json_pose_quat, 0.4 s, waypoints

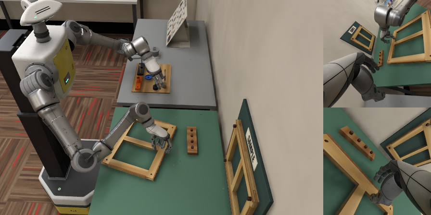R 623 -286 48, -3 -31 -95, 96 -26 5, 42, tips 14 22 134, 26 79 135, 7 80 135, -11 47 60. L 591 77 185, 31 4 -95, -45 89 -11, 64, tips 12 -11 134, 26 -91 136, 7 -90 135, -11 -43 71. Base. Camera 656 -1121 1137, -3 72 -69, 100 4 1
{"right": {"position": [0.623, -0.286, 0.048], "rotation": [0.116, 0.786, 0.597, -0.108], "gripper": 0.042, "thumb": [0.014, 0.022, 0.134], "index": [0.026, 0.079, 0.135], "middle": [0.007, 0.080, 0.135], "ring": [-0.011, 0.047, 0.060]}, "left": {"position": [0.591, 0.077, 0.185], "rotation": [0.158, -0.237, 0.958, -0.021], "gripper": 0.064, "thumb": [0.012, -0.011, 0.134], "index": [0.026, -0.091, 0.136], "middle": [0.007, -0.090, 0.135], "ring": [-0.011, -0.043, 0.071]}, "base": [0.000, 0.000, 0.000]}

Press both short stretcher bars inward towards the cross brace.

{"right": {"position": [0.591, -0.305, 0.058], "rotation": [0.127, 0.689, 0.708, -0.091], "gripper": 0.064, "thumb": [0.012, 0.011, 0.134], "index": [0.026, 0.090, 0.135], "middle": [0.007, 0.091, 0.135], "ring": [-0.011, 0.044, 0.071]}, "left": {"position": [0.585, 0.042, 0.156], "rotation": [0.158, -0.147, 0.976, -0.030], "gripper": 0.063, "middle": [0.007, -0.091, 0.135], "ring": [-0.011, -0.044, 0.071]}, "base": [0.000, 0.001, 0.000]}
